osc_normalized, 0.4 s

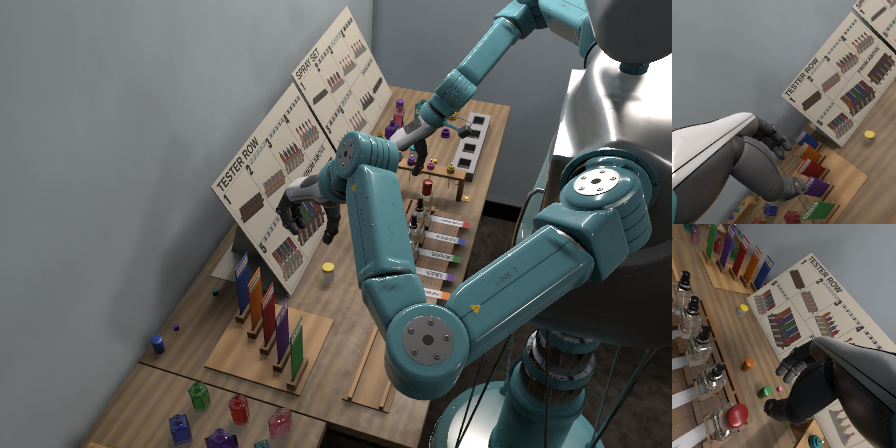R 424 -210 134, -1 0 -100, 87 49 -1, 36, tips 15 22 124, 24 72 125, 6 72 125. L 464 232 318, 0 0 -100, -99 17 0, 42, tips 15 -18 124, 24 -75 126, 6 -75 125. Base. Camera 148 934 1030, 27 -69 -67, -93 -36 0

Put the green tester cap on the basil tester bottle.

[0.247, 0.004, -0.370, 0.000, -0.014, -0.326, 0.26, 0.000, 0.000, 0.000, 0.000, 0.000, 0.000, 0.000, 0.000, 0.000, 0.000, 0.000, 0.000, 0.000, 0.000, 0.000, 0.13, 0.000, 0.000, 0.000, 0.000, 0.000, 0.000, 0.000, 0.000, 0.000, 0.000, 0.000, 0.000]
